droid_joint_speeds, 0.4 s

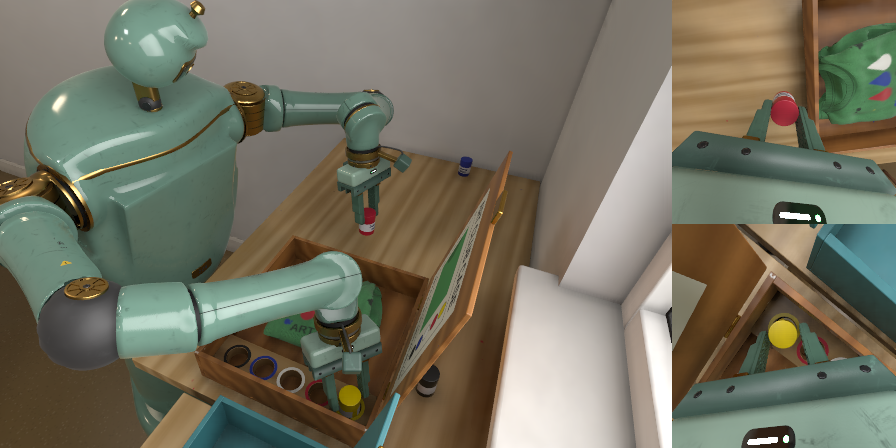R joints 115 20 -108 87 -127 95 73, 622 -116 53, 26 -17 -95, -54 -84 0, 42. L joints 95 51 -62 125 136 -132 -74, 471 211 138, 14 -4 -99, -23 -97 0, 33. Torso joints 181. Base. Camera 778 -419 672, -40 67 -63, 85 53 1

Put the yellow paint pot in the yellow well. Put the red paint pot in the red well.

[0.08, -0.01, 0.02, 0.01, 0.04, 0.07, -0.04, 0.61, 0.01, -0.02, -0.01, -0.01, 0.00, 0.00, 0.01, 0.78, 0.000, 0.000, 0.000, 0.000]
